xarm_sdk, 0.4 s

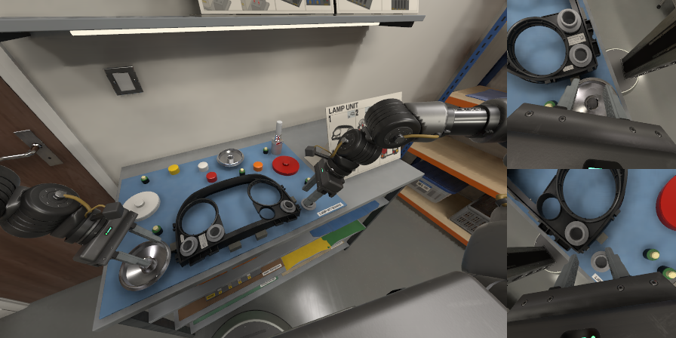R 421 -274 85, 12 38 -92, 91 -42 -6, 50. L 357 187 88, -15 -55 -82, -94 34 -5, 45. Base. Head -14 43. Camera 130 -20 519, 71 -18 -68, -25 -97 0
right.set_servo_cartesian([421.2, -273.7, 84.9, -176.6, -23.5, 64.0])
right.set_gripper_position(388)
left.set_servo_cartesian([356.8, 187.4, 88.3, -176.3, -34.5, -112.2])
left.set_gripper_position(345)
base.move(0.0, 0.0, 0.0)
head.move(-14.3, 42.9)

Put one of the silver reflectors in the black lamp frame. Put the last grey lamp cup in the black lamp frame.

right.set_servo_cartesian([421.5, -295.2, 71.7, -179.9, -20.2, 70.0])
left.set_servo_cartesian([354.2, 217.6, 74.3, -179.7, -28.0, -110.1])
head.move(-14.3, 42.8)
